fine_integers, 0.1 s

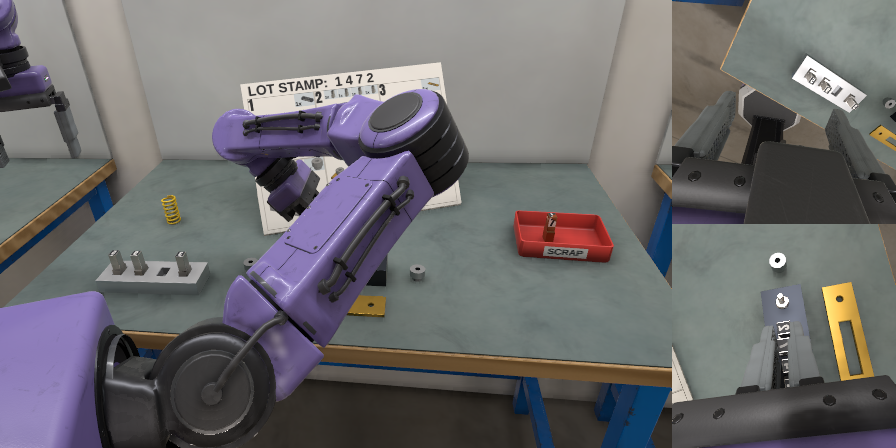R 432 -439 92, -25 -59 -77, -92 39 0, 14. L 556 -6 249, 0 0 -100, 0 -100 0, 94. Camera -242 -290 519, 84 -19 -52, -25 -97 -5
43155,-43916,9181,13886,-20926,5046,1411,55629,-613,24921,31414,-14,11,9400

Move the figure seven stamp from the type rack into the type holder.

43168,-43936,8559,13899,-20935,5041,1,55657,-606,24903,31410,-12,8,9400
